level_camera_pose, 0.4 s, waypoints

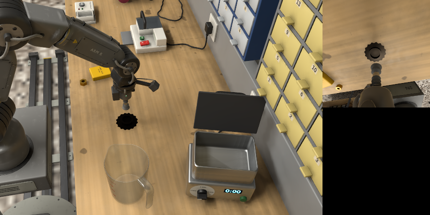R -81 852 752, 0 100 0, 21 0 -98, 40. Camera 929, 3 75 66, 100 -4 0
R480713438500600500521500402040

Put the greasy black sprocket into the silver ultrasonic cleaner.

R480715438500600500521500402040
